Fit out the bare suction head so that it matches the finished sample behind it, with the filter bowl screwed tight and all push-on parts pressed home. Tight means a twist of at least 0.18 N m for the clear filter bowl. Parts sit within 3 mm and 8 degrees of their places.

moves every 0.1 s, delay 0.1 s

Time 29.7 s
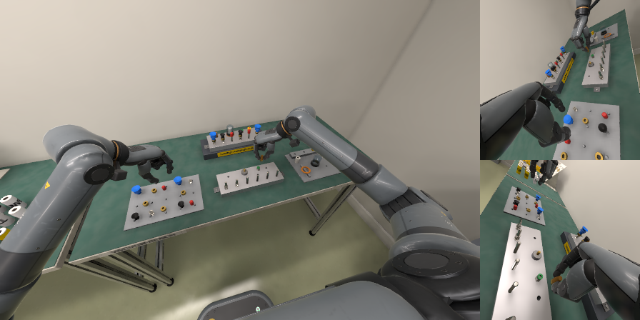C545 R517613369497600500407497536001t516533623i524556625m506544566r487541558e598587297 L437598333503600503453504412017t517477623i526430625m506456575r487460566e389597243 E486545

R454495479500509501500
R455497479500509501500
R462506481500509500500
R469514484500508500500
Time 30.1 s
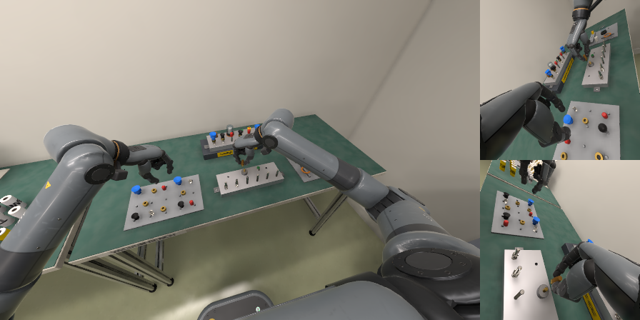C545 R498612360496600500413497549001t516533623i524556625m506544564r487542557e590592300 L437598333502600503453504412017t517477623i526430625m506456575r487460566e389597243 E486545

R479519489500505500500
R486517493
R493510497500501501500
hold
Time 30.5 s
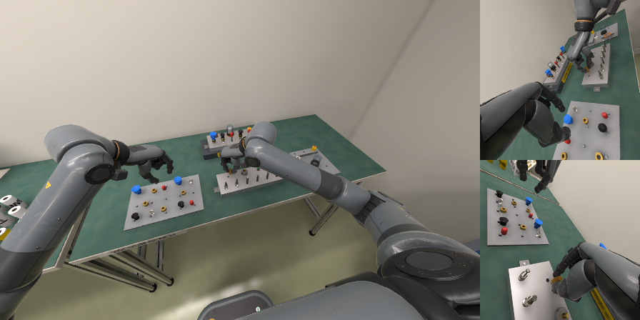C545 R489619356497600500416497554001t516533623i524556625m506544564r487542557e586596300 L437598333502600503453504412017t517477623i526430625m506456575r487460566e389597243 E486545

hold
R501500500
hold
hold
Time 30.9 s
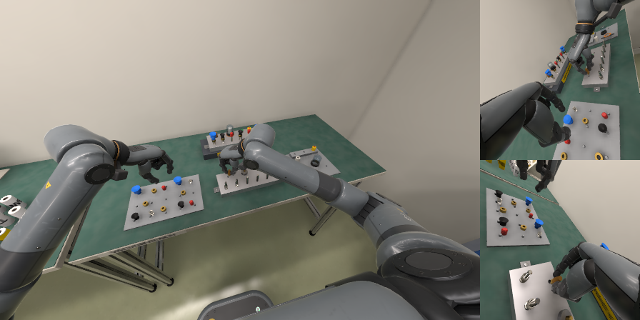C545 R489619356496600500416496555001t516533623i524556625m506544564r487542557e587596299 L437598333502600503453504412017t517477623i526430625m506456575r487460566e389597243 E486545

R499501500500500499500
R497502500500500498500
R496503500500500498500
R497504500500500498500
